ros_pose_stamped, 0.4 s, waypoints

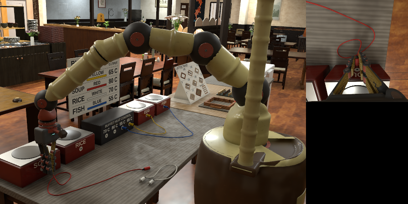R 679 367 56, 0 0 -100, -6 100 0, 12. Base. Camera -246 1110 674, 51 -81 -28, -84 -54 4
pose: {position: {x: 0.6794, y: 0.3674, z: 0.0558}, orientation: {x: 0.032, y: -0.999, z: 0.000, w: 0.000}}
gripper: {position: 0.0122}
base: {forward: 0.0000, left: 0.0000, turn_left: 0.000}

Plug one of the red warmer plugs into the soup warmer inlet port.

pose: {position: {x: 0.6903, y: 0.3665, z: 0.0576}, orientation: {x: 0.037, y: -0.999, z: 0.000, w: 0.001}}
gripper: {position: 0.0000}
base: {forward: 0.0000, left: 0.0002, turn_left: 0.000}
